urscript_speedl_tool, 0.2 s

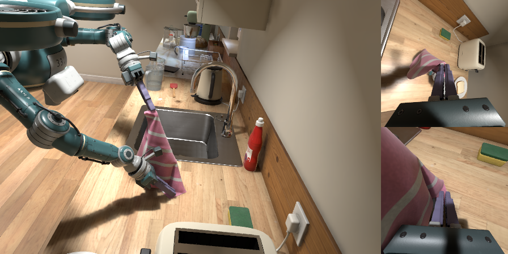R 8 650 791, 70 68 21, 28 0 -96, 4. L -83 371 850, 53 71 -46, 20 -63 -75, 2. Camera 1576, 5 45 89, 99 -11 0

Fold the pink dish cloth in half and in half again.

speedl(in_tool([0.000, 0.000, 0.000, 0.00, 0.00, 0.00]), a=5) # right
rq_move(233) # right
speedl(in_tool([0.000, 0.000, 0.000, 0.00, 0.00, 0.00]), a=5) # left
rq_move(241) # left
